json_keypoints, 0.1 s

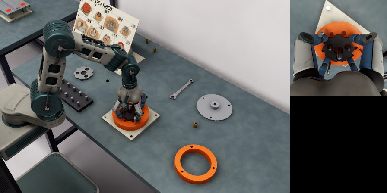R 397 -331 918, 0 0 -100, 27 96 0, 93, tips 0 -55 157, 55 0 157, 0 56 157, -56 0 157. Base. Camera -260 -983 1966, 52 45 -72, 66 -75 0
{"arm": {"points": [396.4, -331.6, 1037.6, 381.5, -385.4, 917.4, 411.6, -276.9, 917.8], "thumb": [0.0, -55.1, 156.7], "index": [55.1, 0.0, 157.0], "middle": [0.0, 56.5, 157.4], "ring": [-56.4, 0.0, 157.2]}, "base": [0.0, 0.0, 0.000]}

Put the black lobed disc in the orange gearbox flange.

{"arm": {"points": [396.3, -331.5, 1037.9, 381.2, -386.3, 917.7, 411.9, -276.1, 918.1], "thumb": [0.0, -57.3, 156.7], "index": [57.2, 0.0, 157.0], "middle": [0.0, 58.6, 157.4], "ring": [-58.6, 0.0, 157.2]}}
